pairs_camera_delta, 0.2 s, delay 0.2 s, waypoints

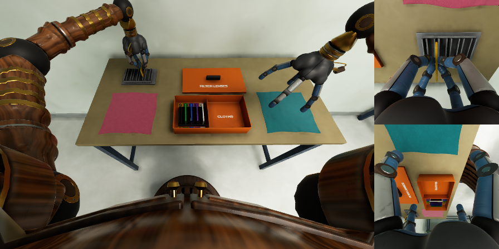R 416 -142 611, -22 47 85, -68 55 -48, 195, tips 0 -110 179, 109 0 179, 0 109 179, -109 0 179. L -277 -363 853, -1 48 88, -71 62 -34, 9, tips 0 15 178, 14 -1 178, 1 -14 177, -13 1 177. Base. Head 0 61. Camera 1529, 0 -48 -88

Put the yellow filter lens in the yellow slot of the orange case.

R: position x=+0 y=+0 z=+0 rotation rx=+0.1 ry=+0.4 rz=+0.6 index index_x=+0 index_y=+0 index_z=+0 middle middle_x=+0 middle_y=+0 middle_z=+0 ring ring_x=+0 ring_y=+0 ring_z=+0 | L: position x=-1 y=-7 z=-11 rotation rx=-0.6 ry=+0.2 rz=-0.7 grip=-9 thumb thumb_x=+0 thumb_y=-6 thumb_z=-4 index index_x=-10 index_y=+4 index_z=-5 middle middle_x=-1 middle_y=+9 middle_z=-5 ring ring_x=+9 ring_y=-2 ring_z=-5 | base forward=+0 left=+0 turn_left=+0.0
